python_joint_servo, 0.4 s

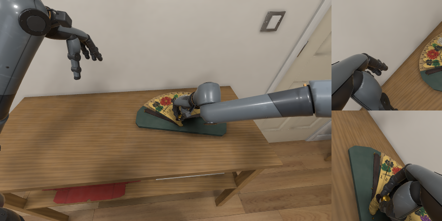R joints 95 49 -111 107 54 -26 58, 586 10 77, 2 0 -100, 70 71 2, 8, tips 17 35 123, 25 60 125, 6 59 125, -14 43 56. L joints 33 63 7 126 64 -108 38, 516 319 346, 0 0 -100, -100 0 0, 96, tips 17 13 122, 29 -106 123, 6 -107 125, -18 -107 121. Torso joints 635. Base. Head 8 45. Camera 131 11 572, 70 10 -71, 14 -99 0
right.servo_j([1.666, 0.863, -1.941, 1.867, 0.945, -0.451, 1.016])
right.gripper.move(0.008)
right.move_thumb(0.017, 0.035, 0.123)
right.move_index(0.025, 0.060, 0.125)
right.move_middle(0.006, 0.059, 0.125)
right.move_ring(-0.014, 0.043, 0.056)
left.servo_j([0.576, 1.092, 0.115, 2.191, 1.125, -1.882, 0.656])
left.gripper.move(0.096)
left.move_thumb(0.017, 0.013, 0.122)
left.move_index(0.029, -0.106, 0.123)
left.move_middle(0.006, -0.107, 0.125)
left.move_ring(-0.018, -0.107, 0.121)
torso.move(0.635)
base.move(0.000, 0.000, 0.000)
head.move(0.145, 0.791)

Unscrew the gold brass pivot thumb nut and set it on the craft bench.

right.servo_j([1.783, 0.805, -2.013, 1.785, 1.644, -0.279, 0.183])
right.gripper.move(0.000)
right.move_thumb(0.021, 0.068, 0.107)
right.move_index(0.024, 0.042, 0.117)
right.move_middle(0.006, 0.042, 0.116)
right.move_ring(-0.013, 0.042, 0.056)
left.servo_j([0.563, 1.088, 0.114, 2.198, 1.117, -1.875, 0.656])
torso.move(0.639)
